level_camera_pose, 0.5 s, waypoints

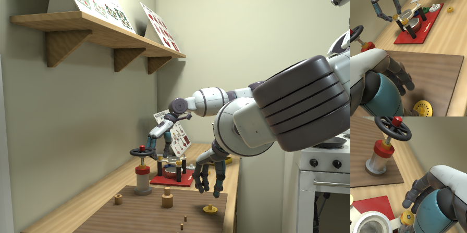R -75 343 1333, 0 100 1, -85 1 -53, 32, tips 22 31 153, 33 85 154, 9 84 154. L 118 371 963, -1 100 -1, 59 0 -81, 40, tips 21 -28 153, 34 -88 154, 9 -88 154. Base. Camera 457, 0 12 99, 100 1 0
R481586583500600501415501447032t500500500i500500500m500500500 L530593491499600499559500419040t500500500i500500500m500500500 B500500500

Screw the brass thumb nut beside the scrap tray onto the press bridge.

R481586583500600500476500403033t500499500 L529593491i500501500
